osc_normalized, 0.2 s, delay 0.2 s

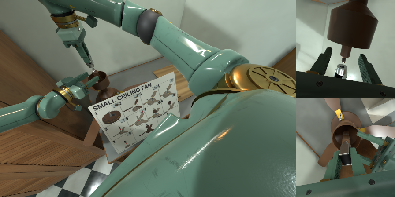R 570 -150 1147, 0 0 -100, -81 58 0, 21. L 557 -120 1067, 34 -93 -15, 94 35 0, 56. Base. Head -46 54. Camera 107 -53 1394, 40 -42 -81, -72 -70 0

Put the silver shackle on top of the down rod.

[0.000, 0.000, 0.000, 0.000, 0.000, 0.000, 1.00, 0.024, -0.066, -0.012, 0.001, 0.001, -0.007, -0.02, 0.000, 0.000, 0.000, 0.000, 0.000]
